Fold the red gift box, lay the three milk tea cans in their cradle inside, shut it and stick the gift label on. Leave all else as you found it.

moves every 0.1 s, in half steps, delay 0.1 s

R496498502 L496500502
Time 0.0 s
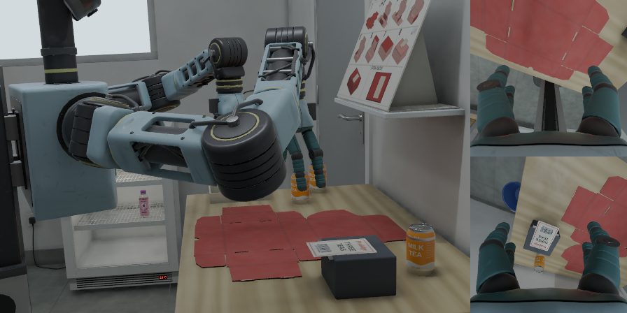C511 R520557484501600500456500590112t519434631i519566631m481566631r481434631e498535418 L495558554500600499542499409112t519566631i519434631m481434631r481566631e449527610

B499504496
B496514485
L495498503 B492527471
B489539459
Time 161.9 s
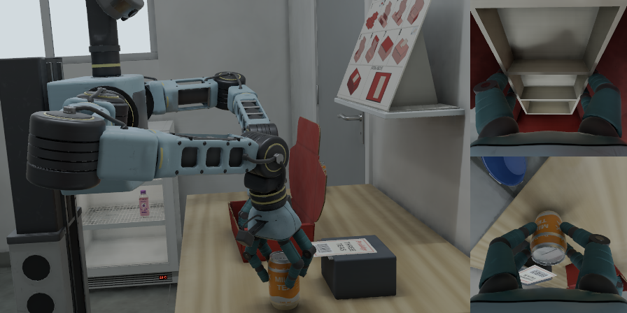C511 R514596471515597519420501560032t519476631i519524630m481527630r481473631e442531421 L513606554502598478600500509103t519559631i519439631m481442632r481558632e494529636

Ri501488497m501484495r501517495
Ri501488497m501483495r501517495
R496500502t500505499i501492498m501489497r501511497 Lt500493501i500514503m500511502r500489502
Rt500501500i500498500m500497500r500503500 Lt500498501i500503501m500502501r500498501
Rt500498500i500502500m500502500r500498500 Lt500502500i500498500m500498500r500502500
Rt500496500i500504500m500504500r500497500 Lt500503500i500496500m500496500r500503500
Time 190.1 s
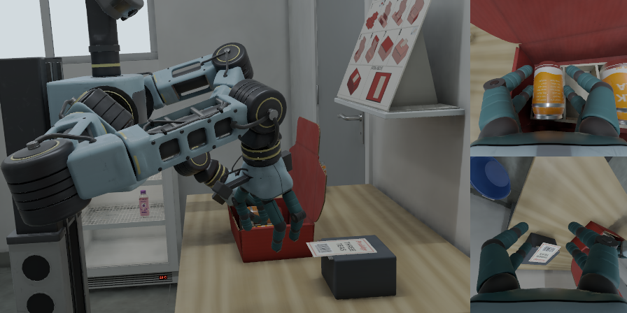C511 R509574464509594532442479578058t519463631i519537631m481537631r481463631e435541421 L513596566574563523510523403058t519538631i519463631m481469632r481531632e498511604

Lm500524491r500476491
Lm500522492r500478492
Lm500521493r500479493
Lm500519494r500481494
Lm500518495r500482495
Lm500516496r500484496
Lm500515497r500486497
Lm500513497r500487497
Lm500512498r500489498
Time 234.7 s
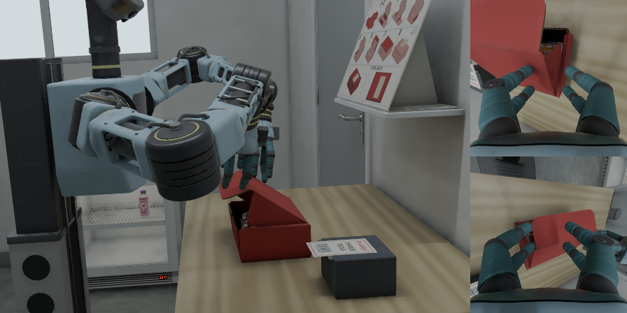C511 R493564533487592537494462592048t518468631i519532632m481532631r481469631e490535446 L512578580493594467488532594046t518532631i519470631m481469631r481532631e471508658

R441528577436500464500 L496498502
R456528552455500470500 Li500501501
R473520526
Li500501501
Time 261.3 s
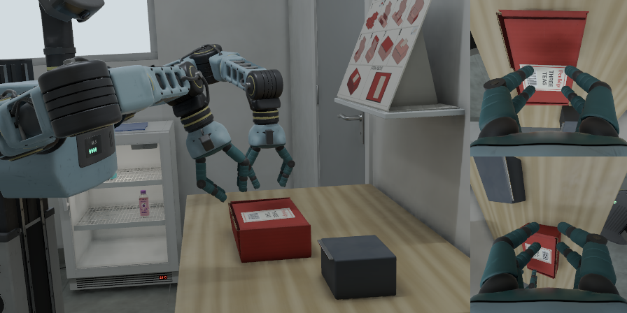C511 R493567507538592504408538491026t519479631i519521631m481521631r481479631e444516434 L514573562502600500600498508048t519533632i519469631m481468631r481532631e480509631

L449446613
L450462604
L462478573
hold
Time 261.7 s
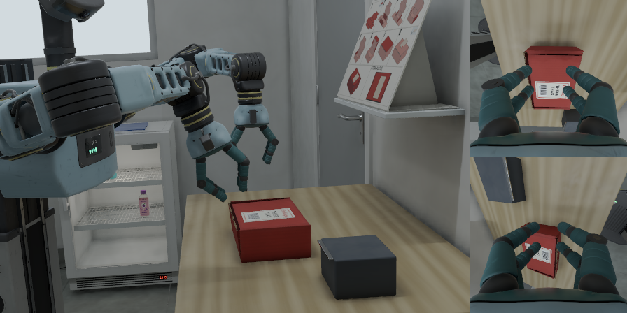C511 R493567507538592504408538491026t519479631i519521631m481521631r481479631e444516434 L506566579502600499600498508049t519533631i519468631m481467631r481533631e469510647

hold
hold
hold
hold
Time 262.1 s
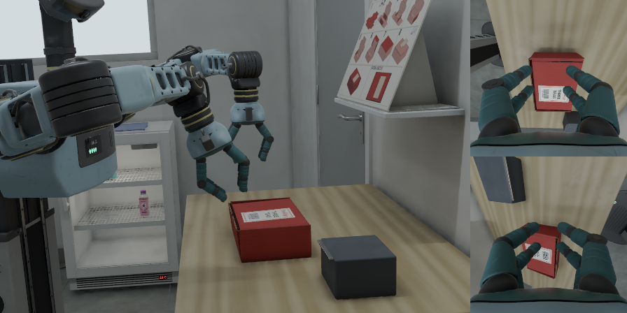C511 R493567507538592504408538491026t519479631i519521631m481521631r481479631e444516434 L505566581501600500600499508049t519533631i519468631m481467631r481533631e468510648

hold
L496498502
L496498502
hold
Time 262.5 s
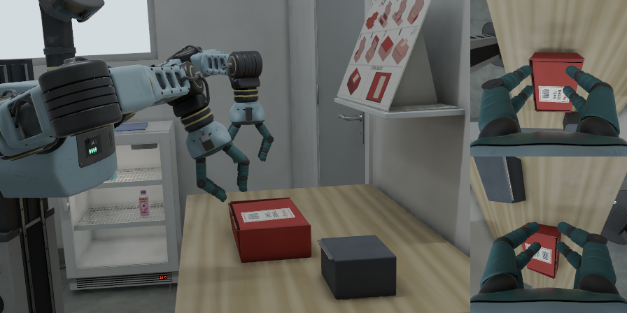C511 R493567507538592504408538491026t519479631i519521631m481521631r481479631e444516434 L505565581501600500600499508049t519533631i519468631m481467631r481533631e468510648

hold
hold
hold
hold
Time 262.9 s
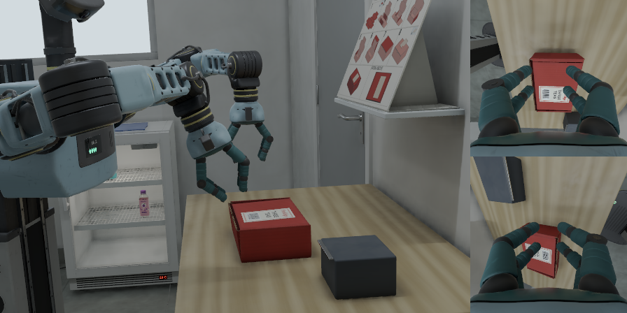C511 R493567507538592504408538491026t519479631i519521631m481521631r481479631e444516434 L505565581501600500600499508049t519533631i519468631m481467631r481533631e468510648

done
